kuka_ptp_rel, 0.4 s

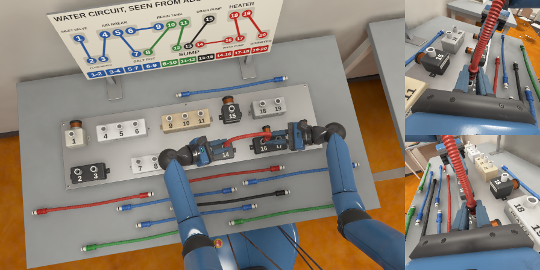R joints 10 6 70 65 -84 77, 480 -81 120, 15 89 -43, 99 -17 0, 20. L joints 11 6 70 65 -84 77, 481 86 121, 16 -89 -43, -98 -18 0, 20. Torso joints 822. Base. Camera 270 206 1361, 21 -4 -98, -16 -99 0

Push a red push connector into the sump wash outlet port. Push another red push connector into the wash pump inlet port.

R: PTP_REL {A1 -0.31, A2 1.04, A3 -4.21, A4 1.01, A5 1.63, A6 -3.28}
R: GRIP(0.0)
L: PTP_REL {A1 0.35, A2 1.02, A3 -3.87, A4 0.19, A5 0.89, A6 -2.76}
L: GRIP(0.4)
